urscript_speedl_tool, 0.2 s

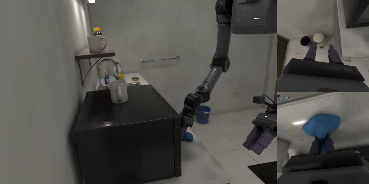R 192 574 962, -36 93 -7, 18 0 -98, 20. L 344 389 543, -67 70 -26, -3 31 95, 40. Base. Camera 1509, -2 30 95, 100 8 0

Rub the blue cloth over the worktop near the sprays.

speedl(in_tool([0.002, -0.107, 0.000, 0.05, 0.01, -0.03]), a=5) # right
rq_move(223) # right
speedl(in_tool([0.000, 0.000, 0.000, 0.00, 0.00, 0.00]), a=5) # left
rq_move(147) # left
set_base([0.000, 0.000, 0.00])
